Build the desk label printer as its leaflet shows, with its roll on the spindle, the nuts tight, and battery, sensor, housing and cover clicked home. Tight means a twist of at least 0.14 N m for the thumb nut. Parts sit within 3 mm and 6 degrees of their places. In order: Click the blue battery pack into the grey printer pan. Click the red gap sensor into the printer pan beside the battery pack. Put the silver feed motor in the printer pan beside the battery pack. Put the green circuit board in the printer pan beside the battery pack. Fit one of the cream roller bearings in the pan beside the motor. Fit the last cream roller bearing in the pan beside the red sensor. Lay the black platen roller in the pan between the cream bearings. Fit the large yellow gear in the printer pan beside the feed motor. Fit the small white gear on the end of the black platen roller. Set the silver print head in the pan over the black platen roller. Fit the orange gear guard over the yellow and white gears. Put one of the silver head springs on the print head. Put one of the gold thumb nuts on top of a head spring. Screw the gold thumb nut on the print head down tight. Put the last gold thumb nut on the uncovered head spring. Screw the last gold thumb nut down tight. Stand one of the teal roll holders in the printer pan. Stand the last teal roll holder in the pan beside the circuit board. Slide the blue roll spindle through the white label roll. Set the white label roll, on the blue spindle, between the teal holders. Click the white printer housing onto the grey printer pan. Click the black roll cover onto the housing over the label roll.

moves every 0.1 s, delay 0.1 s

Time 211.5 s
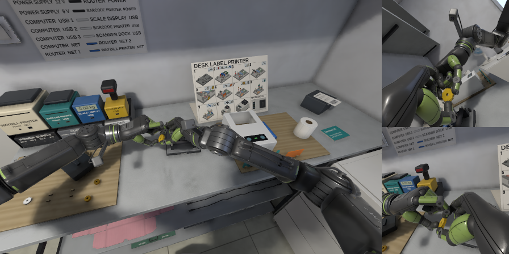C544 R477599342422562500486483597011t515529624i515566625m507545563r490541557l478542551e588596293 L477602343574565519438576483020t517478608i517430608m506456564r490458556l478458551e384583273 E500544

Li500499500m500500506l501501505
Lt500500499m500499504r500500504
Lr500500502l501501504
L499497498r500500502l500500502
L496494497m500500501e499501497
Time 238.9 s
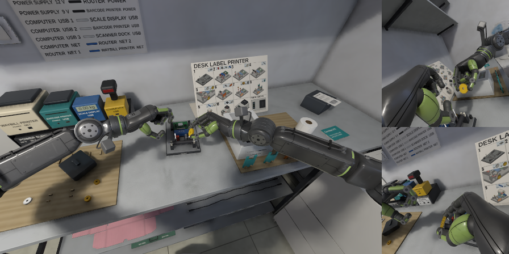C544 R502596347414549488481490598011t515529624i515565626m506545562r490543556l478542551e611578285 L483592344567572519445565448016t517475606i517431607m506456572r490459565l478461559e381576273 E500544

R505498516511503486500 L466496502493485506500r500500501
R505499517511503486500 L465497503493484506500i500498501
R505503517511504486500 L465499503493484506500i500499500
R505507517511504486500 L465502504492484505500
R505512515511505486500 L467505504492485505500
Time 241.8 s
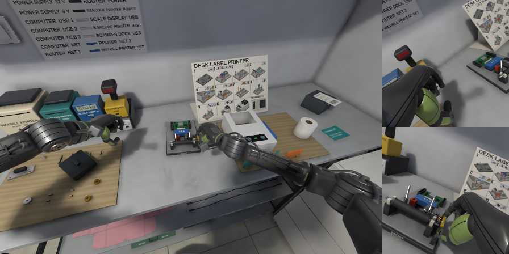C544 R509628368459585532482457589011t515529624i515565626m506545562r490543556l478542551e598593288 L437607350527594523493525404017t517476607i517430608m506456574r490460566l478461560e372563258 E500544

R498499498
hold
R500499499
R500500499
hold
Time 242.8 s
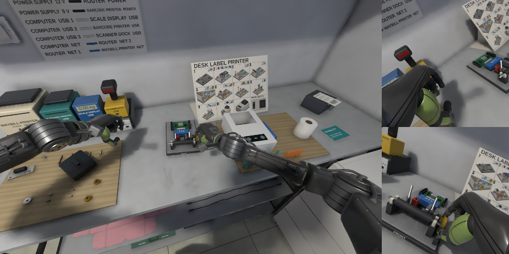C544 R508628368460586532480458588011t515529624i515565626m506545562r490543556l478542551e597594289 L437607350527594523493525404017t517476607i517430608m506456574r490460566l478461560e372563258 E500544

hold
R500499499
hold
hold
R500499498
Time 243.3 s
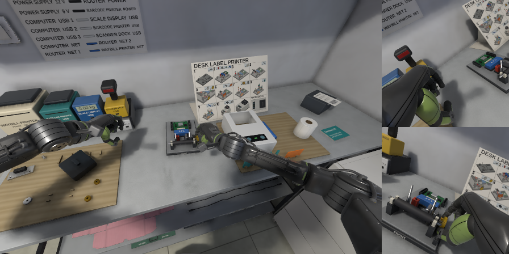C544 R508628368460586532480458588011t514529624i515565626m506545562r490543556l478542551e597593289 L437607350527594523493525404017t517476607i517430608m506456574r490460566l478461560e372563258 E500544

hold
R501498498
L501498499
R500499498 L501498499500499500500
R500500498
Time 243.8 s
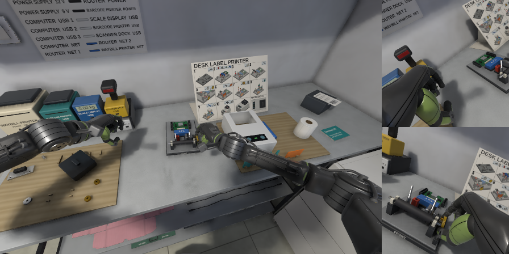C544 R508628368460586532480458588011t514529624i515565626m506545562r490543556l478542551e598593289 L437606350527594523493525404017t517476607i517430608m506456574r490460566l478461560e372563258 E500544

hold
R500499498
R500499497
R500500497
hold
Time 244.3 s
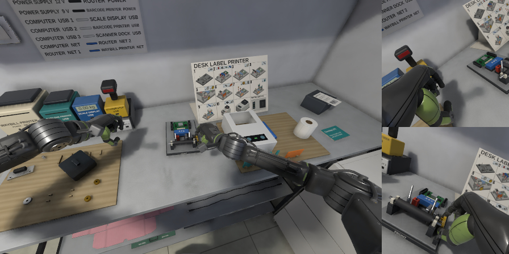C544 R508628368460586532480458588010t514530624i515566626m506545562r490543556l478542551e598594288 L437606350527594523493525403017t517476607i517430608m506456574r490460566l478461560e372563258 E500544

R500499498
hold
R500500498
hold
hold
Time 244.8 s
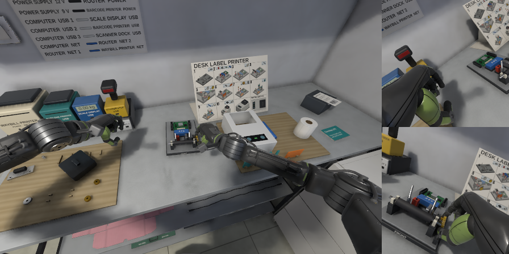C544 R508628367460586532480458588010t514530624i515566626m506545562r490543556l478542551e598594288 L437606350527594523493525403017t517476607i517430608m506456574r490460566l478461560e372563258 E500544

R500500499
hold
R500499499500500502500
R500499500500500504500
R500500499499500505500
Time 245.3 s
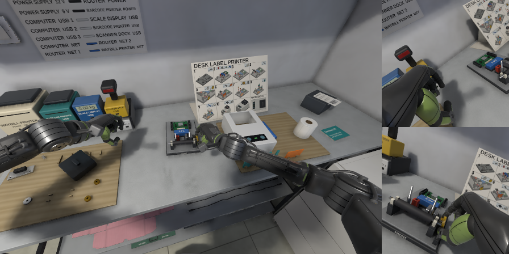C544 R508628368459585532481457588010t514530624i515566626m506545562r490543556l478542551e598594288 L437606350527594523493525404017t517476607i517430608m506456574r490460566l478461560e372563258 E500544

R500500499499500505500
hold
hold
hold
R500499499500500501500
R499499499500500502500
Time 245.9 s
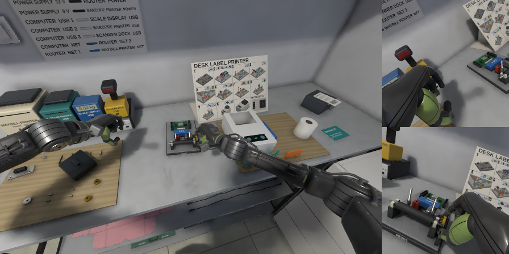C544 R507628368454583531483457589010t514530624i515566626m506545562r490543556l478542551e598595287 L437606350527594523493525403017t517476607i517430608m506456574r490460566l478461560e372563258 E500544

R499499499500500502500
R499499499500500502500
Rt503512497i503484495
R500499499500500501500
hold
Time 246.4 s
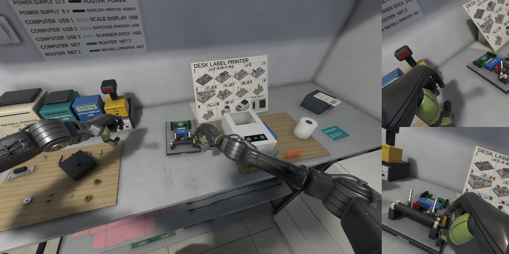C544 R507628368451582531484457589010t513530624i515566626m506545562r490543556l478542551e598596287 L437606350527594523493525404017t517476607i517430608m506456574r490460566l478461560e372563258 E500544

hold
Rt502507499i501492498
R500499499t500501500i499500500
Rt500498500i500502500
Rt500496500i500504500
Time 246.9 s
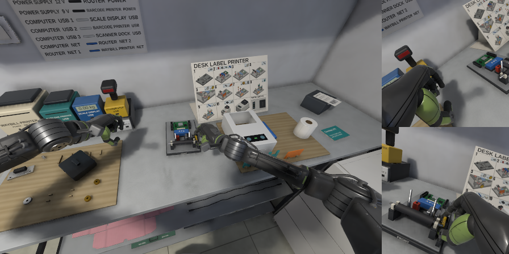C544 R507628368451581531485457589012t513529624i515567626m506545562r490543556l478542551e598596287 L437606350527594523493525404017t517476607i517430608m506456574r490460566l478461560e372563258 E500544

hold
hold
Rt501496500i500501500
Rt501495500
hold
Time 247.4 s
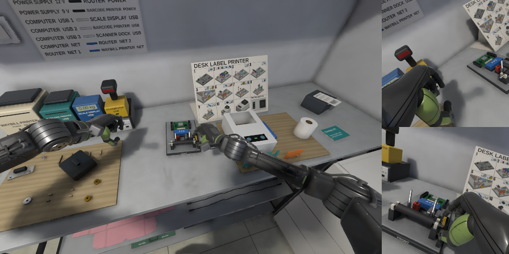C544 R507628368451582531485457589015t513527624i515570626m506545562r490543556l478542551e598596287 L437606350527594523493525403017t517476607i517430608m506456574r490460566l478461560e372563258 E500544

Rt501494501
Rt501494501
Rt501493501
R503500499
R507500499t501493501
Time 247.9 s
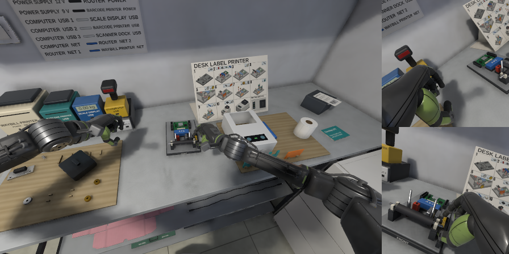C544 R507628368451581531484457589016t513526624i515570626m506545562r490543556l478542551e598596287 L437606350527594523493525403017t517476607i517430608m506456574r490460566l478461560e372563258 E500544

R509500499t501493501
R511500499t499492501
R509500500t498492500
R504500499t498494500
Rt499501500
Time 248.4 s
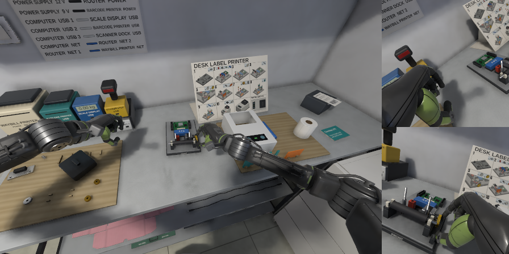C544 R510628368451581531485457589023t514519624i515570626m506545562r490543556l478542551e600595286 L437606350527594523493525404017t517476607i517430608m506456574r490460566l478461560e372563258 E500544

Rt501505500i500493499m500499512r500498510l501497509
Rt501506500
Rt501506500i500493500
Rt500505500i500495500l500500502
Rt500504500i500495500
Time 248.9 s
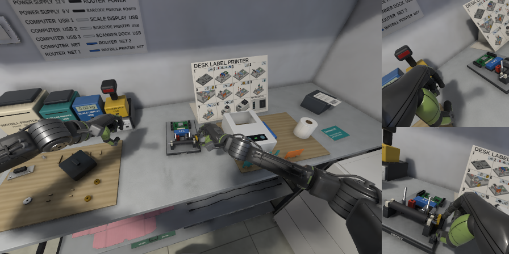C544 R510628368451581531485457589013t515525624i515563626m506544574r490541566l479539560e600595286 L437606350527594523493525403017t517476607i517430608m506456574r490460566l478461560e372563258 E500544

Rt500504500i501494500
Rt500505500
Rt500505500i500497500
Rt500505500
Rt500505500i500499500
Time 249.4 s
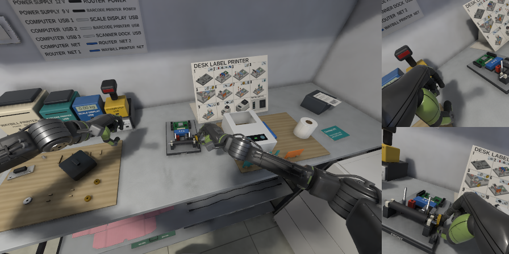C544 R510628368451581531485457589003t515532624i516557626m506544574r490541566l479539560e600595286 L437606350527594523493525403017t517476607i517430608m506456574r490460566l478461560e372563258 E500544

Rt500505500
Rt500503499i501496499
Rt500501500i500499500
Rt500501500
Ri500502500
Ri500501500
hold
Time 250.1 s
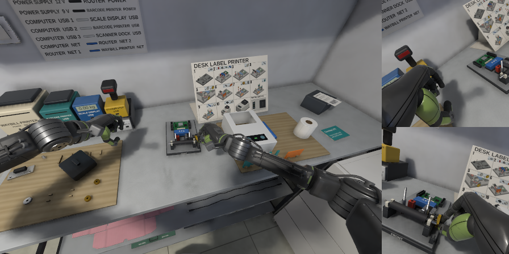C544 R510628368451581531485457589000t515537624i516555626m506544574r490541566l479539560e600595286 L437606350527594523493525403017t517476607i517430608m506456574r490460566l478461560e372563258 E500544

R500499499
hold
hold
hold
hold
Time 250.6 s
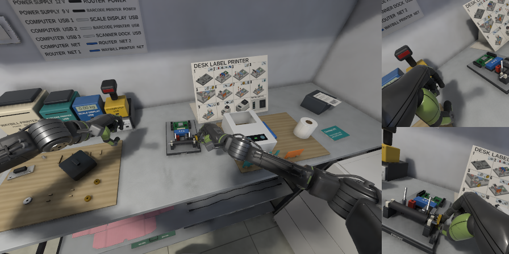C544 R510628368451581531485457589000t515538624i516556626m506544574r490541566l479539560e600595286 L437606350527594523493525403017t517476607i517430608m506456574r490460566l478461560e372563258 E500544

R499499499e500496503
R497499499e498497503
R497499499
R496499498
R495499498
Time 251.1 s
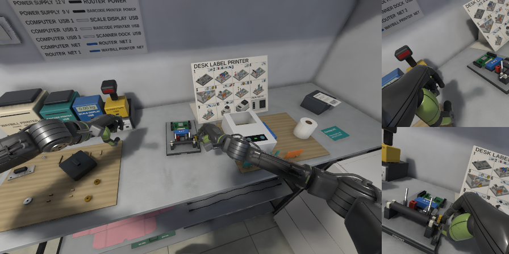C544 R509628369451582531485457589000t515538624i516556626m506544574r490541566l479539560e599595286 L437607350527594523493525404017t517476607i517430608m506456574r490460566l478461560e372563258 E500544

R501499499
hold
hold
hold
hold
